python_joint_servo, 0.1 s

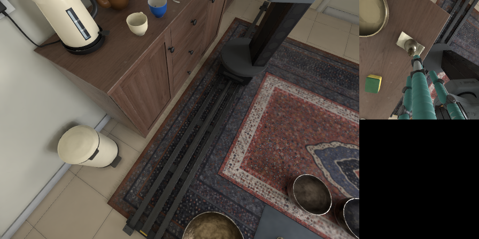R joints 27 34 -1 90 -36 111 -49, 327 -298 1010, 0 0 -100, -74 -68 0, 50. Torso joints 601. Base. Camera 548 1077 1297, 1 -37 -93, -100 -5 0
arm.servo_j([0.466, 0.594, -0.023, 1.577, -0.633, 1.938, -0.860])
arm.gripper.move(0.050)
torso.move(0.601)
base.move(0.000, 0.000, 0.000)

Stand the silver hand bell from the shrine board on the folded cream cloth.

arm.servo_j([0.435, 0.634, 0.008, 1.589, -0.602, 1.880, -0.682])
